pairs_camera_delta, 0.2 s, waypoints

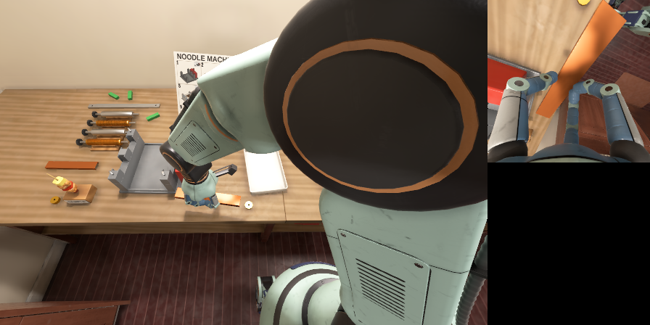R -113 108 609, 0 53 85, -14 84 -53, 22, tips 0 -28 146, 5 14 140, -5 14 140. Base. Head 0 57. Camera 696, 0 -54 -84

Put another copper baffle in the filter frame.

position x=+53 y=-24 z=-21 rotation rx=+0.0 ry=+3.9 rz=+5.2 grip=-15 thumb thumb_x=+0 thumb_y=+37 thumb_z=-21 index index_x=-19 index_y=-22 index_z=-20 middle middle_x=+20 middle_y=-21 middle_z=-20 | base forward=+0 left=+0 turn_left=+0.0
